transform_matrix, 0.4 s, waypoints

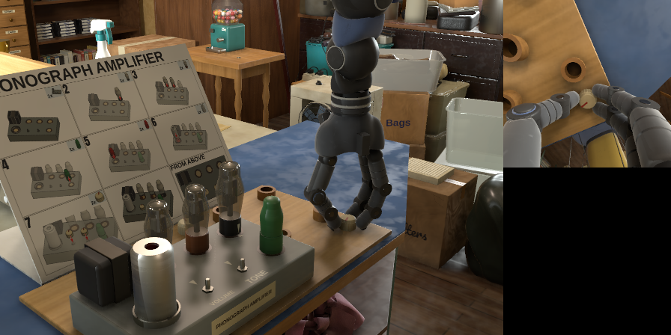R 633 -246 31, -2 -3 -100, -55 -83 4, 19, tips 0 -23 176, 15 17 178, -15 20 179. Camera 244 540 458, 55 -75 -37, -80 -60 0
matrix: 0.832 -0.555 -0.021 0.633 -0.555 -0.831 -0.028 -0.246 -0.002 0.035 -0.999 0.031; gripper: 0.019; thumb: 0.000 -0.023 0.176; index: 0.015 0.017 0.178; middle: -0.015 0.020 0.179

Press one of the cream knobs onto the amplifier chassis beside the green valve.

matrix: 0.832 -0.554 -0.026 0.633 -0.555 -0.831 -0.034 -0.246 -0.003 0.042 -0.999 0.042; gripper: 0.000; thumb: 0.000 0.008 0.161; index: 0.015 -0.005 0.168; middle: -0.015 -0.005 0.167
